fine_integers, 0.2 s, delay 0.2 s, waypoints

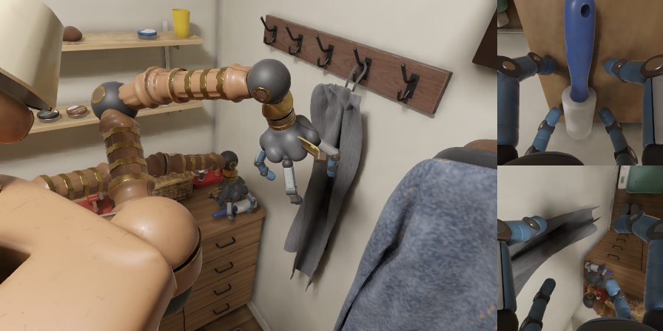R 426 -461 562, 34 -33 -88, 5 94 -33, 131, tips 0 -76 179, 75 0 179, 0 75 179, -76 0 178. L 849 -219 27, 14 -15 -98, 2 99 -14, 101, tips 0 60 179, 60 0 179, 0 -60 179, -60 0 179. Camera -246 -443 1002, 82 14 -55, 22 -97 9
42605,-46064,56186,-97,27528,-4875,13129,0,-7561,17885,7528,24,17858,5,7528,17883,-7636,33,17848,84875,-21880,2709,70,29899,-2188,10063,0,6009,17871,6005,-15,17866,30,-6013,17908,-5996,39,17878

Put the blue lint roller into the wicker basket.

42629,-46092,56186,-105,27527,-4883,13189,0,-7542,17872,7560,27,17859,4,7581,17868,-7671,34,17833,84806,-21810,2101,80,29863,-2275,7123,0,4462,17868,4512,49,17863,30,-4310,17911,-4443,39,17881
